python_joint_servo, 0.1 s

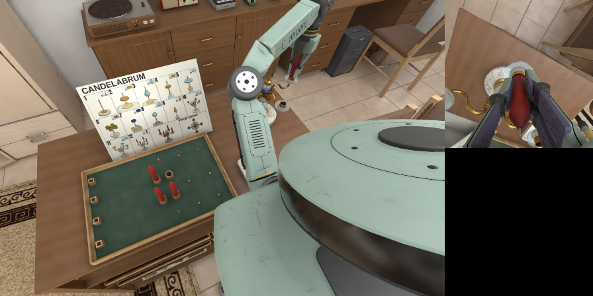R joints -3 117 82 65 68 108 -9, 708 -313 217, -1 2 -100, -84 -54 0, 17. Torso joints 616. Base. Camera 112 205 763, 52 -19 -83, -33 -94 2
arm.servo_j([-0.055, 2.042, 1.438, 1.129, 1.186, 1.893, -0.164])
arm.gripper.move(0.017)
torso.move(0.616)
base.move(0.000, 0.000, 0.000)

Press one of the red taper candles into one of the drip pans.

arm.servo_j([-0.061, 2.045, 1.430, 1.126, 1.181, 1.895, -0.160])
arm.gripper.move(0.012)
